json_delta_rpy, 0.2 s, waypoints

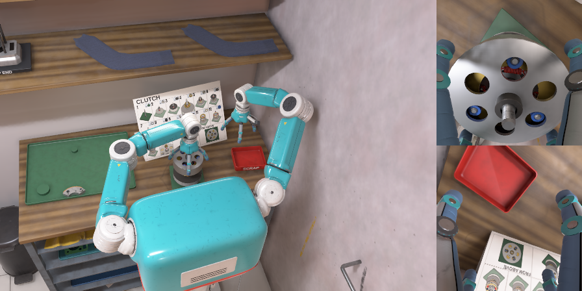R 497 -357 192, 0 1 -100, 31 95 1, 126, tips 0 -73 123, 72 0 123, 0 72 123, -72 0 123. L 425 -101 152, 0 1 -100, 96 -29 0, 126, tips 0 80 119, 79 0 119, 0 -80 119, -80 0 119. Base. Camera -641 273 1555, 59 -28 -75, -34 -94 9

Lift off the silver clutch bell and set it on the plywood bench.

{"right": {"position": {"x": -0.1, "y": 0.7, "z": 0.3}, "index": {"index_x": -0.1, "index_y": 0.0, "index_z": 0.0}, "ring": {"ring_x": 0.1, "ring_y": 0.0, "ring_z": 0.0}}, "left": {"position": {"x": 0.0, "y": 0.0, "z": -10.0}, "rotation": {"roll": -0.3, "pitch": -0.3, "yaw": 0.2}, "thumb": {"thumb_x": 0.0, "thumb_y": -0.1, "thumb_z": 0.1}, "index": {"index_x": -0.1, "index_y": 0.0, "index_z": 0.1}, "middle": {"middle_x": 0.0, "middle_y": 0.1, "middle_z": 0.1}, "ring": {"ring_x": -0.2, "ring_y": 0.0, "ring_z": 0.0}}, "base": {"forward": 0.5, "left": 0.0, "turn_left": 0.0}}
